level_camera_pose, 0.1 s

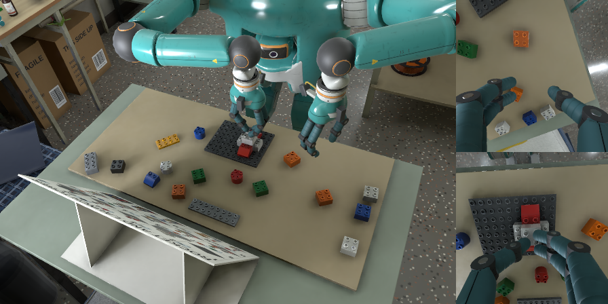R -1 703 704, 0 100 0, 89 0 -46, 3, tips 0 -11 145, 12 10 146, -12 10 146. L 167 657 596, 0 100 0, 84 0 54, 44, tips 0 31 146, 12 -30 147, -12 -30 147. Base. Camera 784, -6 75 66, 100 8 0
R500676426500600500589500454003t500500500i500500500m500500500 L542664399500600500584500554044t500500500i500500500m500500500 B500500500

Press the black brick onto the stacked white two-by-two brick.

R500676426500600500589500454004
